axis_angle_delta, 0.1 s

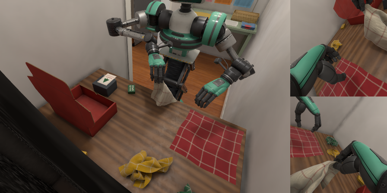R 495 81 234, 28 28 -92, 66 64 39, 0, tips 16 37 125, 21 51 126, 5 51 127, -13 47 122, -28 49 110. L 479 307 193, 17 -10 -98, -82 53 -19, 45, tips 15 -17 125, 21 -77 125, 4 -76 125, -12 -77 122, -27 -79 109. Base. Camera 1049 300 694, -62 -34 -70, -51 86 4

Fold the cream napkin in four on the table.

right position: 0.6 -0.2 -0.6; rotation: -0.62 0.72 -0.32 0.5; thumb: 0.0 1.2 -0.4; index: 0.0 -0.8 -0.2; middle: 0.0 -0.5 -0.3; ring: 0.0 0.1 0.0; little: 0.0 0.0 0.0
left position: -0.1 -0.1 -0.1; rotation: 0.55 0.79 0.29 0.4; gripper: 4.5; thumb: 0.0 0.0 0.0; index: -0.1 -0.1 0.0; middle: 0.0 0.0 0.0; ring: 0.0 0.0 0.0; little: 0.0 0.0 0.0
base: 0.0 0.0 0.0
